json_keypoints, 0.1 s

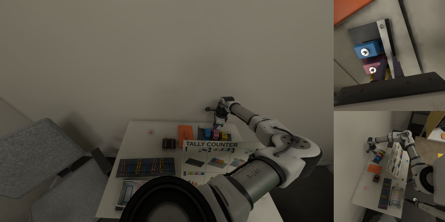R 734 -324 62, 0 0 -100, 97 -24 0, 19. Base. Camera 251 2 693, 71 2 -71, 2 -100 0
{"arm": {"points": [734.2, -323.9, 181.7, 715.1, -319.4, 61.7, 753.5, -328.7, 61.7]}, "base": [0.0, 0.0, 0.000]}

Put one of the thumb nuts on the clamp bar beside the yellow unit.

{"arm": {"points": [731.7, -315.5, 222.9, 700.4, -308.3, 102.9, 763.2, -322.9, 102.9]}, "base": [-0.1, 0.0, 0.000]}
